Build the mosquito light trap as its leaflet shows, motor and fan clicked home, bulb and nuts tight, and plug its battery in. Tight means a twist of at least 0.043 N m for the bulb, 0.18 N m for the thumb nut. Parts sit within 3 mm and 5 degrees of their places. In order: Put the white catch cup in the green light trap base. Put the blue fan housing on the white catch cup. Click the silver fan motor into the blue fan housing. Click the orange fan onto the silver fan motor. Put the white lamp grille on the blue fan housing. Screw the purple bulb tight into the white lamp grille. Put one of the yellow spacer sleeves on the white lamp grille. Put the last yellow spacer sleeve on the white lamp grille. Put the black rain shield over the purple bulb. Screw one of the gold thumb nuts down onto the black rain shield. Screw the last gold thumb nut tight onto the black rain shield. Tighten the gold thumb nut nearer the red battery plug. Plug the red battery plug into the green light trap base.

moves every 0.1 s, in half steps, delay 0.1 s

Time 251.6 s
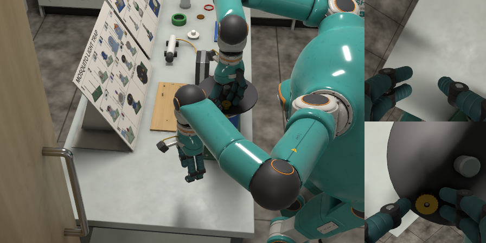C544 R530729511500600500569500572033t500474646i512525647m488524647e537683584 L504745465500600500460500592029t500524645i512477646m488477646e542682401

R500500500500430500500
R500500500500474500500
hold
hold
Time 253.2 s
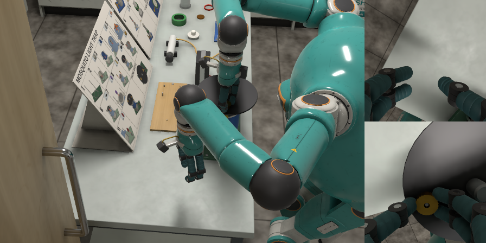C544 R530729511500600500535500594018t500482647i512517648m488517648e537686584 L504745465500600500460500592029t500524645i512477646m488477646e542682401

R500500500500554500500t500513495i500491496m500491497e504482502
R499500501500590500500t500513495i500490497m500490497
R499498501500606500500
R499498501500610500500
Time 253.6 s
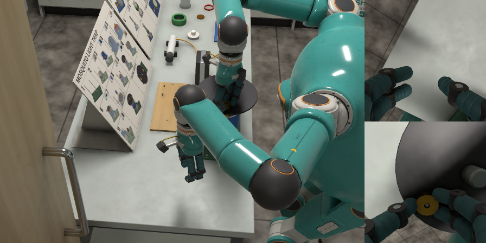C544 R530729511500600500567500574017t500483645i512517646m488517646e537684584 L504745465500600500460500592029t500524645i512477646m488477646e542682401

R499500501500610500500i500490496e506478500
R499500501500610500500
R500500500500610500500e507474505
R500500500500612500500
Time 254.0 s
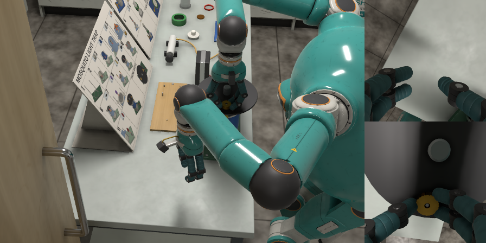C544 R529729511500600500600500502016t500483645i512516647m488517646e538680585 L504745465500600500460500592029t500524645i512477646m488477646e542681401

R500500500500610500500
R500500500500610500500e508476500
R501500499500610500500
R501500499500610500500e513468499
